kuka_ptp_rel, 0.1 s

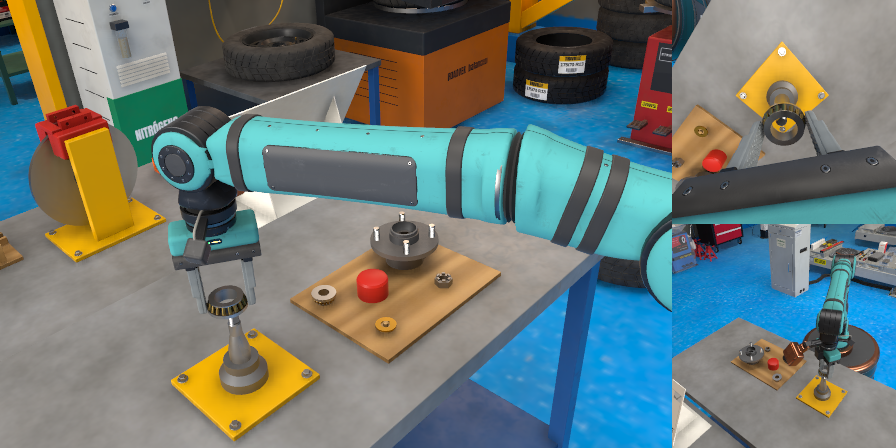R joints -35 21 71 0 88 55, 725 460 160, 0 0 -100, 34 94 0, 55. Camera 31 674 689, 75 -43 -51, -53 -85 -7

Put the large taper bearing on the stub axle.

PTP_REL {A1 0.06, A2 -0.07, A3 1.61, A4 0.00, A5 -1.54, A6 -0.06}
GRIP(45.2)
